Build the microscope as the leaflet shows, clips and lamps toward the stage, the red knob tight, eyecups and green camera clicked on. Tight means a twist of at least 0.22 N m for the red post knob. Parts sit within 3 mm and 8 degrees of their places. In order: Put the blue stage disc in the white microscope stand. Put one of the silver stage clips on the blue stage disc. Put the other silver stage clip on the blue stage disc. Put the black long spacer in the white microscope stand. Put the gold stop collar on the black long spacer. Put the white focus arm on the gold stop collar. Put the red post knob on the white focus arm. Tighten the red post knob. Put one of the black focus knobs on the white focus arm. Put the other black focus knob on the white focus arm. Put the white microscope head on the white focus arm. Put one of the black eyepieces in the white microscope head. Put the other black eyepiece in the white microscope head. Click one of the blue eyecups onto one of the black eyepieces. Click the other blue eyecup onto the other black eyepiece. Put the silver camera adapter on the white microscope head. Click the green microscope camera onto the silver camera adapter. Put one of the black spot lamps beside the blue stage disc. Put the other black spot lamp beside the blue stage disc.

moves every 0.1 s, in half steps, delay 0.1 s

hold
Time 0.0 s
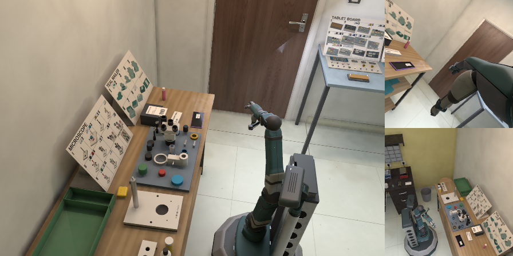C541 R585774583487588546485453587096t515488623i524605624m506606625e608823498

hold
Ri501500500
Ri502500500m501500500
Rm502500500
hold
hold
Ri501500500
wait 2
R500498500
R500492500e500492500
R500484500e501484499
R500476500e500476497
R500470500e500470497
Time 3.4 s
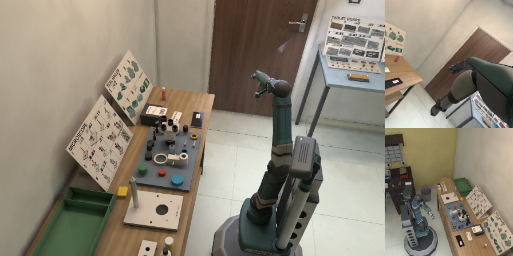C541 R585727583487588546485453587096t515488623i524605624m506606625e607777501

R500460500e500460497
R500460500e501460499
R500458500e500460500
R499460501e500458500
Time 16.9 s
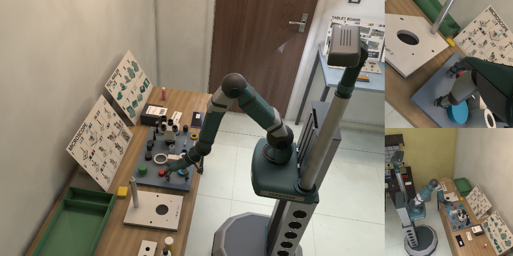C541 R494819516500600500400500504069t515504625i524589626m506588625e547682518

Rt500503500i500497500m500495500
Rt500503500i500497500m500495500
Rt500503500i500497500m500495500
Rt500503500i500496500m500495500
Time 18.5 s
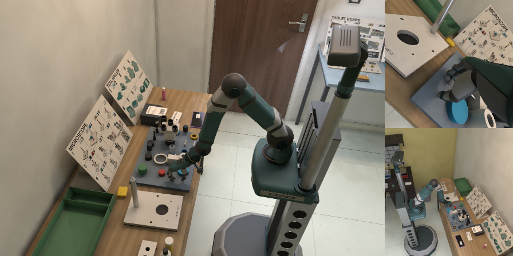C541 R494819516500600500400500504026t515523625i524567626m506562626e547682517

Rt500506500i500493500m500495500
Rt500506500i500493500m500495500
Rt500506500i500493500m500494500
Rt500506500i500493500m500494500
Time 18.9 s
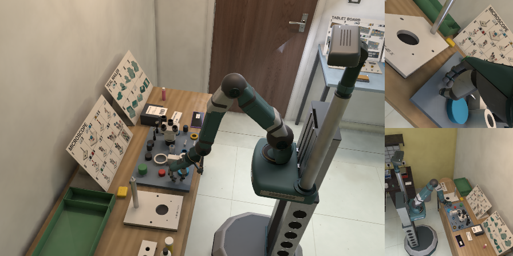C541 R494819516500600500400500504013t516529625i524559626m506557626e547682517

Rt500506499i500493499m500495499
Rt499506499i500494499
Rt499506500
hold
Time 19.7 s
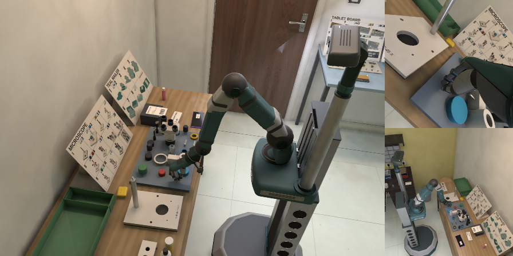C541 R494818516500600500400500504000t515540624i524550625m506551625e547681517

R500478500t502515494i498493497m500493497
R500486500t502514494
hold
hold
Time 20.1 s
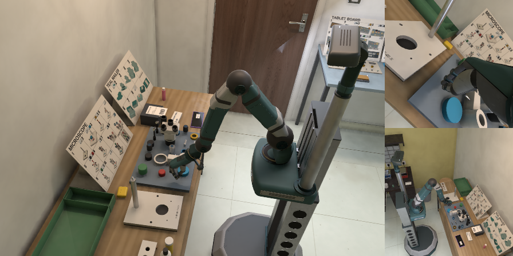C541 R494814516500600500400500504000t515543623i524549625m507549625e551678517

hold
R500496500
R500490500t500501499i500505501m500505500
R500492500t499477503i503524503m501525503
Rt500466502i503538501m502538501
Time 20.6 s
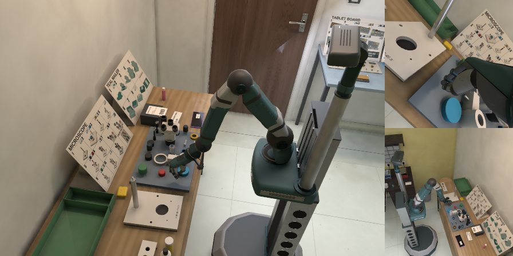C541 R494813516500600500400500504000t516543623i524550625m507550625e552677517

Rt500465501i500530500m499528500
Rt500478499i497516498m498518498
Ri497508498m498508499
Rt500496499i499505499
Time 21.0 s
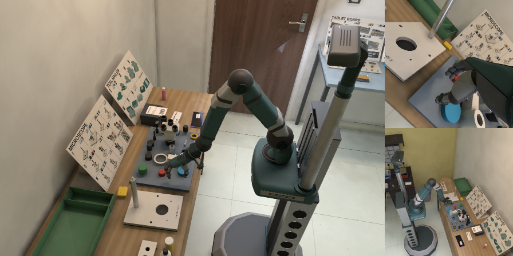C541 R494812516500600500400500504064t515507625i525586627m507586626e553677517

R500496503
R504480513499506499500m500501500
R512466527499510499500
R522476548499514499500
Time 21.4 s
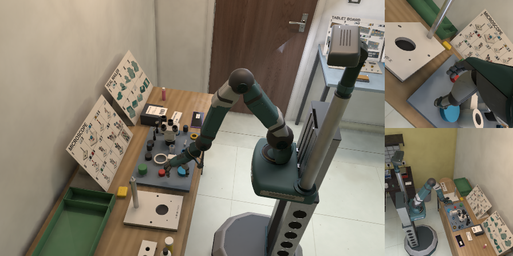C541 R494811517501600499400501506072t515503624i524591626m506590625e554676518

R526494561500516497500
R525514557501514499500
R521524544501510501500
R511524528503506503500
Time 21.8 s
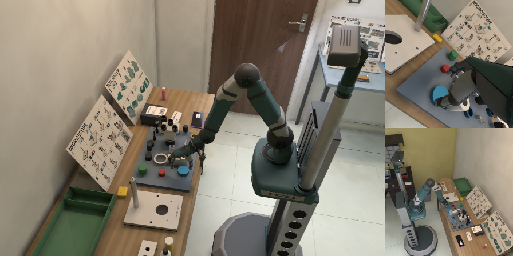C541 R499809528501600499401502517072t515503624i524591626m506591625e558673522

R505518514
R503510506
hold
hold
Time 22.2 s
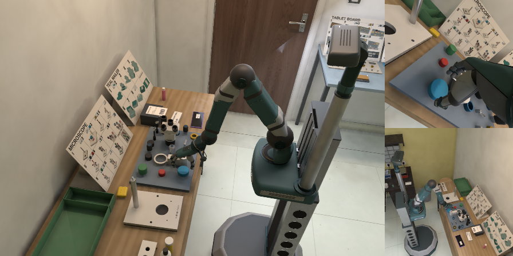C541 R500813531500600500402500519072t515503624i524591626m506591625e555676525

hold
R501516499
R503530497
R500530497
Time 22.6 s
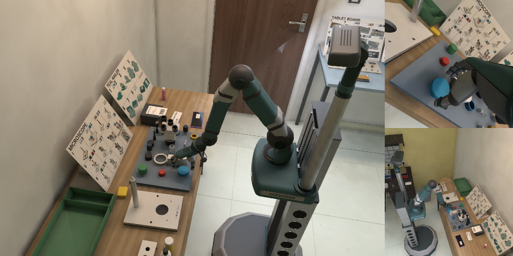C541 R501815531500600500402500519072t515503624i524591626m506591625e554677525

R500522500
hold
R500502500
hold
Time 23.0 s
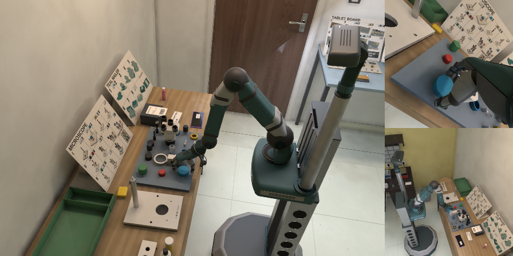C541 R501819531500600500402500519072t515503624i524591626m506591625e549680526

hold
Rt500505500i500496500m500495500
hold
Rt500505500i500496500m500495500
Rt500505500i500496500m500495500
Rt500505500i500496500m500495500
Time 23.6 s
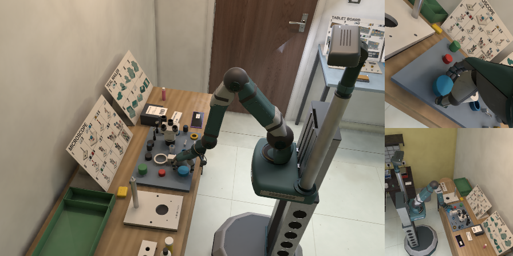C541 R501819531500600500402500519063t515508624i524586626m506585625e549680526

Rt500504500i500496500m500495500
Rt500504500i500495500m500495500
Rt500504500i500495500m501500500
Rt500499500i500495500m500501500
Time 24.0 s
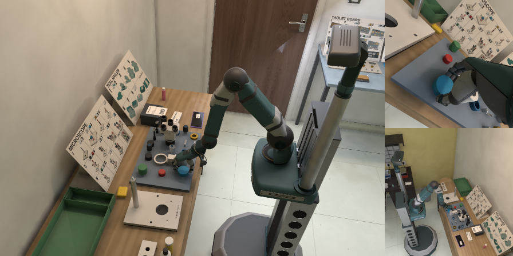C541 R501819531500600500402500519054t515512624i524582626m506581626e549680526

Rt500503500i500499500m500497500
R500498500t500510499i499496499m500494499
R500486500t501516498i499494499m500492498
R500472500t501517498i499493499m500492498
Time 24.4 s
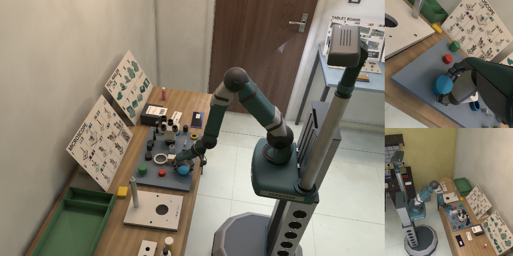C541 R501818531500600500402500519052t515513624i524580625m506580626e549680526

R500472500t501517498i499492499m500491498
R500482500
R500492500
hold
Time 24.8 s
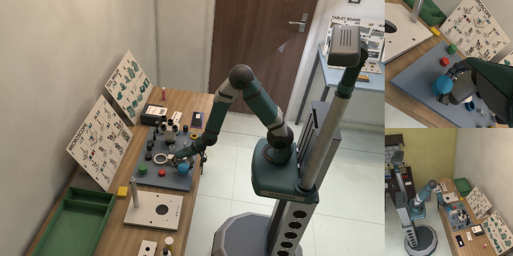C541 R501814531500600500402500519051t515513624i524579625m506580625e554677525

hold
hold
R495466486500494500500
R488434467501490499500
R480424439500482497500
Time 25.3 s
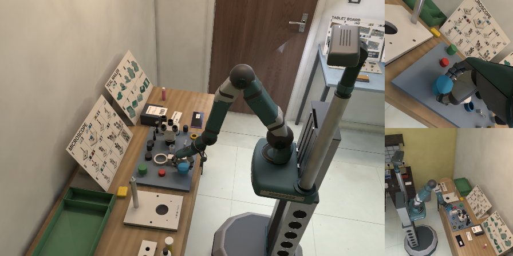C541 R500811530500600500402500517051t515513624i524579625m506580625e557674524

R469430413500474494500
R459446395499474496500
R455466385496476496500
R452494379497476497500
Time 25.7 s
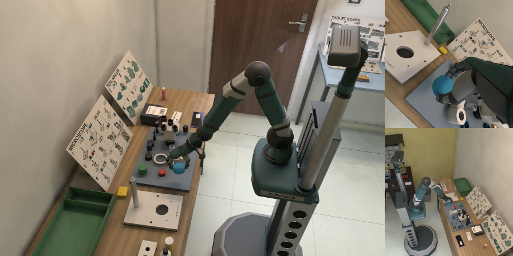C541 R494796514503600501400503501051t515513624i524579625m506579625e568668516

R450518379499474501500
R449534382500474503500
R455544390501476504500
R465552412500480506500
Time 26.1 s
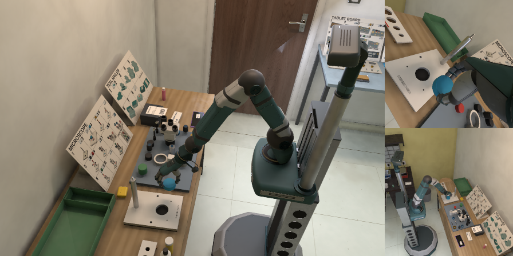C541 R483798489503600501402504482051t515513624i524579625m506580625e559673507

R474558433500484506500
R486558460
R496554484
R500540494
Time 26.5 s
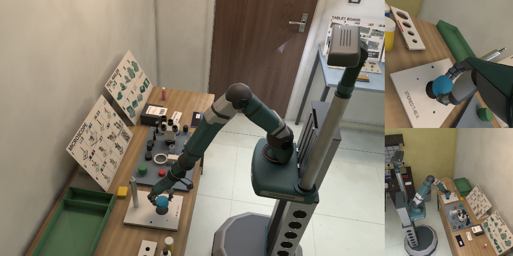C541 R477810475501600502404501471051t515513624i524579625m506580625e548682499

R500524497500498500500
R501512499
hold
R500500500499500501500
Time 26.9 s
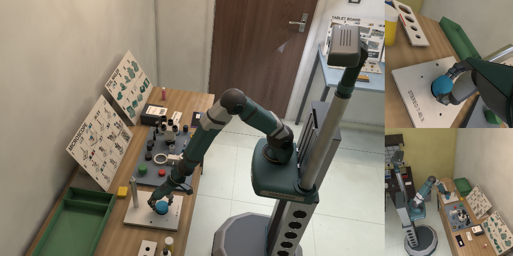C541 R477816475501600502405501470051t515513624i524579625m506580625e545686498

hold
R500500500500500500500
hold
R500508503499502501500
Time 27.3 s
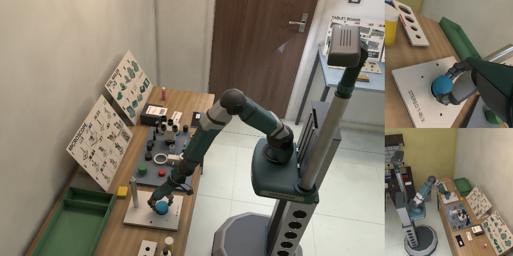C541 R477816474500600502405501470051t515513624i524579625m506580625e545686498

R499518504499502504500
R500522503499502504500
R500518500
R500510500
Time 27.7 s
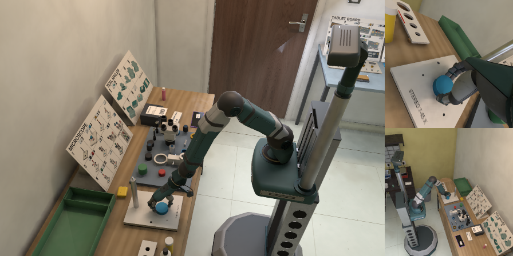C541 R477820475498600501404498471051t515513624i524579625m506580625e543688497

hold
hold
Rt500513499i500494500m500493499
R500498500t500504500i500498500m500498500
R500496500t500499500i500501500m500501500
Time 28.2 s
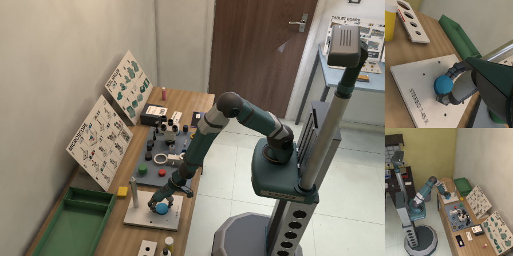C541 R477821475498600501404498471051t515513624i524579625m506580625e542689497

R500492500t500497500i499503500m500503500
R500480500t500495500i499505500m500505500
R501468501t500490500i500511500m500510500
R501470501t500493500i500508500m500508500
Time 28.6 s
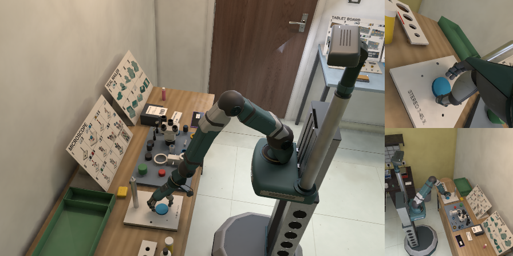C541 R477818475498600501404498471060t515509625i523584625m506584626e543688498

R500478500
R500490500
hold
hold
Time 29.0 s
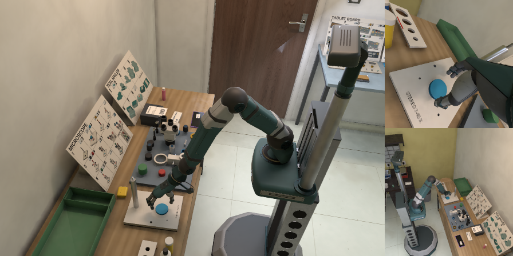C541 R477814475498600501404498471072t515503625i524590625m506591626e546685498

hold
R503462509t500511500i500488500m500488500
R507426521501502499500
R518410544503506497500t500511500i500489500m500488500
R526412567506508494500t500510500i500488500m500487500
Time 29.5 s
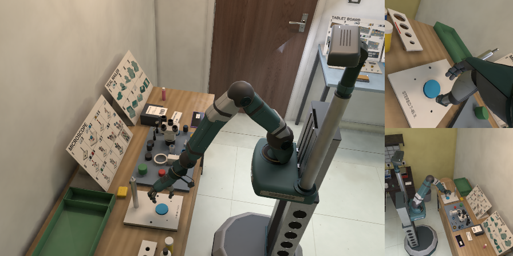C541 R478803478498600501404499472053t515512625i524580625m506580626e551679501

R537426584507508493500t500509500i500488500m500487500
R547442594509508494500t500510500i500494500m500494500
R556456601510508496500t500505500i500498500
R562468604511508495500t500506498i500495499m500495498
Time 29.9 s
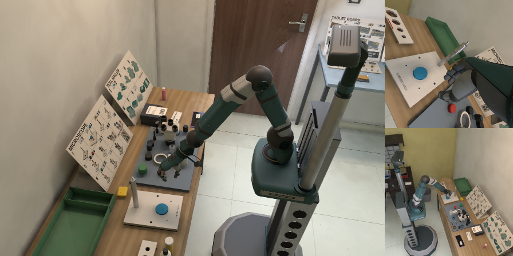C541 R487788496502600507402503479030t515523625i524569626m506568626e568668509

R562478607513508496500t500504500i500497500m500497500
R562484610513510499500t501508498i500496499m500496499
R558488614511512500500t500501500i500500501m500501500
R551488618511516500500i500501500m500501500
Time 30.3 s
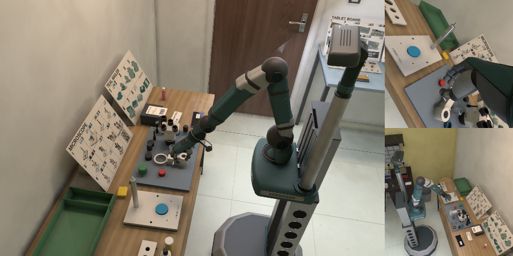C541 R501783519503599514401505486019t516530623i524565625m506564625e582662516

R542490624513518502500t499497501i500501500
R536490626513520502500
R532496631511522503500
R529504631511524503500
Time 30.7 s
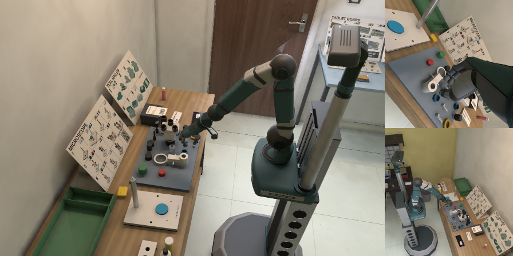C541 R509781544504598521400504500023t515528624i524566625m506566625e590661519

R523524628511522503500
R519544618511520503500
R515568599510516502500
R513584574507510502500
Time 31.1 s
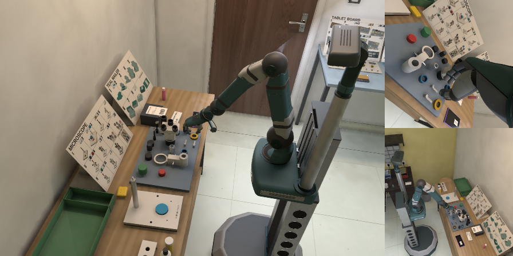C541 R513788568506596527401501516023t515527624i524566625m506566625e584663526

R509588547507506502500
R507584527504504501500
R504572513
R503556506
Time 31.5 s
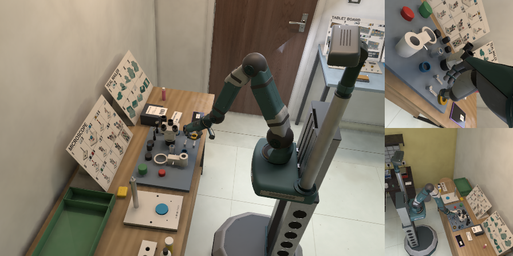C541 R514806576507595530402500521023t515527624i524566625m506566625e568671539

R501536501
R500522500
R500510500
hold
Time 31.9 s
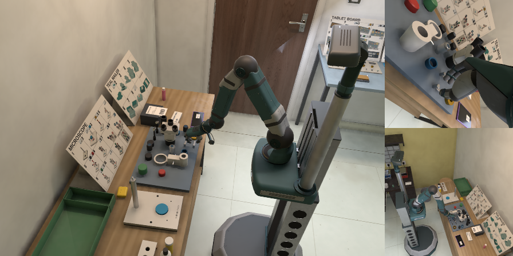C541 R514813577507595530402500521023t515527624i524566625m506566625e561677544

hold
R501516499
R501532496
R500532497
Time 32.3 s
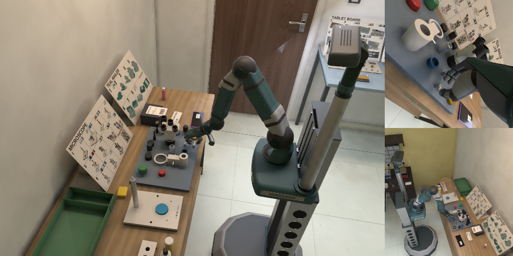C541 R515816577506595530402500521023t515527624i524566625m506566625e560678545

R500522500
R500512500
R500504500
hold
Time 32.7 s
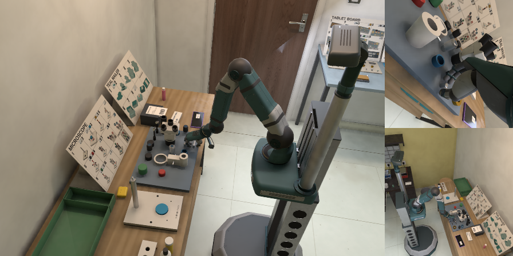C541 R514820576506595530402500521023t515527624i524566625m506566625e556682548

hold
Rt500505500i500496500m500495500
hold
Rt500505500i500496500m500495500
Rt500504500i500496500m500495500
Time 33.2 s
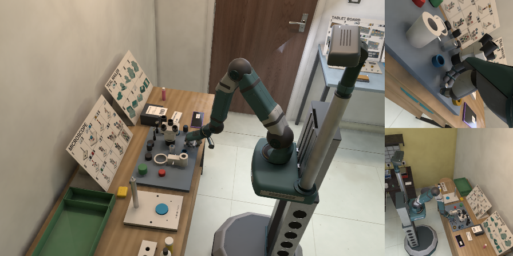C541 R515820576506595530402500521015t515531624i524562625m506561625e556682548

Rt500504500i500496500m500495500
Rt500504500i500495500m500495500
Rt500504500i500495500m500495500
Rt500499500i500495500m500499500
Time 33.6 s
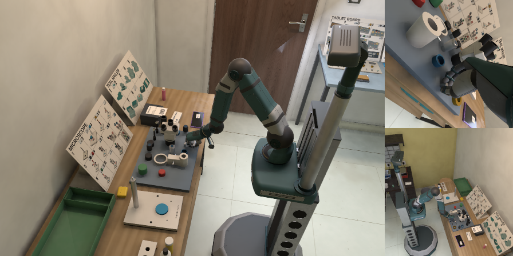C541 R515820576506595530402500521007t515535625i524557625m506556626e556682548

Rt500503499i500499499m500499499
Rt501509497i499498499m500497498
R500490500t501514495i499497498m499495497
R500470500t501510497m499496498
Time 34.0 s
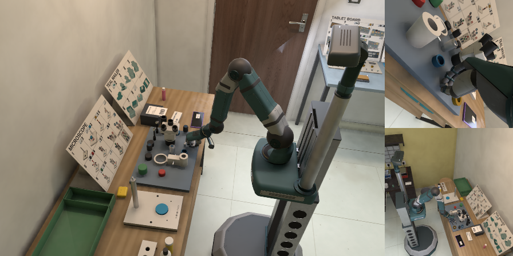C541 R515819576506595530402500521004t515537624i524557625m506555625e557682547

R500464500i499495498
R501472499t501507498
R500484500
hold
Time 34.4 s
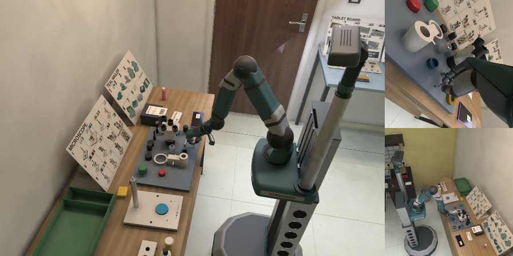C541 R515813576506595530402500521003t515538624i524557625m506554625e560678545

hold
hold
R503464509499502499500
R508428520497506497500
R518416538497512500500
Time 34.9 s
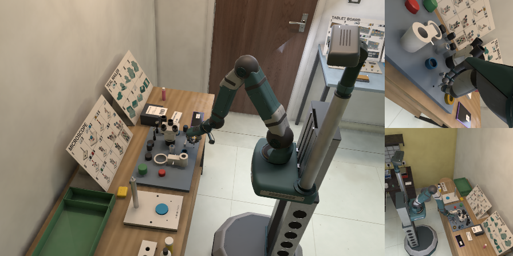C541 R515810577507595530402501521003t515538624i524557625m506554625e564675543

R523422556497518500500
R523438564499520501500
R525452560501518504500t501509498i498493498m500496499
R520460550503514503500t501510496i498492497m500496498
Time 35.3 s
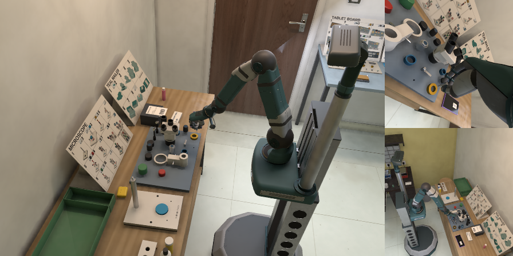C541 R519792589510596527406500534003t515538624i524557625m506554625e579666537

R516466537501510501500t501509497i498493497
R511476526t501507498i499494498m500498499
R507486516501502499500
R504492507
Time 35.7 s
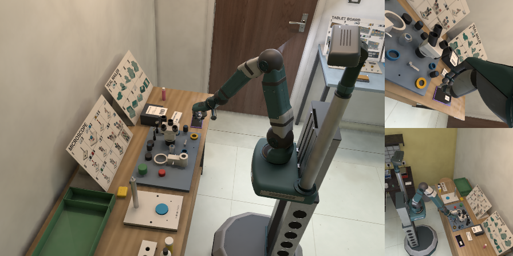C541 R522786595510596527408499540002t515537624i524557625m506554624e583665536

R503498503500502500500
R501500501
hold
hold
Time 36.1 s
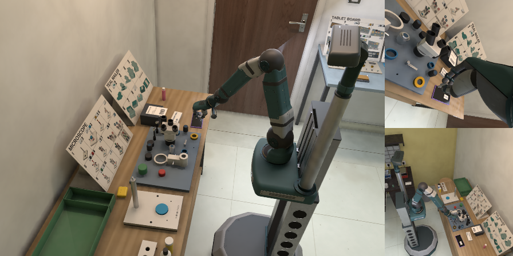C541 R522785596511596527409499541003t515537624i524557625m506554625e583665536

B500500504
B500500510
B500500518
B500500526
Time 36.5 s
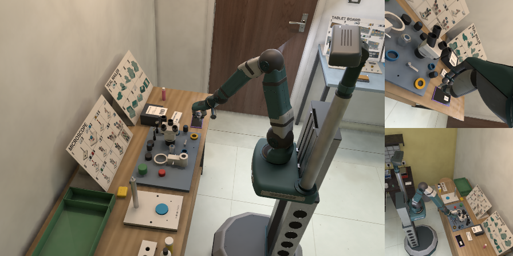C541 R521785594510596527408499539003t515537624i524557625m506554625e583665535

B500500534
B500500540
R499500499 B500500546
B500500552
